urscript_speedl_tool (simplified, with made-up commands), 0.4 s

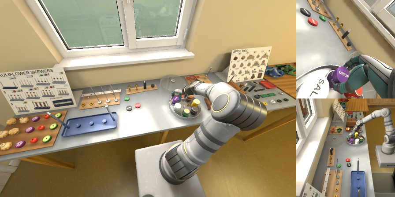R 213 569 494, 0 100 0, -52 0 85, 47, tips 13 8 105, 19 69 105, 3 68 105. Base. Camera 636, 0 75 66, 100 0 0

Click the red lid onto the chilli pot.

speedl(in_tool([0.081, 0.042, -0.070, 0.00, 0.00, 0.01]), a=5)
rq_move(78)
set_thumb([-0.003, 0.007, 0.000])
set_index([-0.002, -0.005, 0.000])
set_middle([0.000, 0.000, 0.000])
set_base([0.000, 0.000, 0.000])
